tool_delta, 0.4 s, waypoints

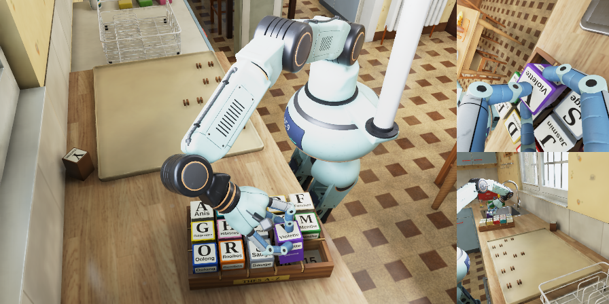R 118 637 448, 76 65 -1, -65 75 -15, 31, tips 0 -10 138, 30 5 144, -30 5 144. Base. Camera 764, 0 68 73, 100 0 0

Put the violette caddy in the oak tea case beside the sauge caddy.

R496508500500500500485t500503498i465492483m535492482 B500500500
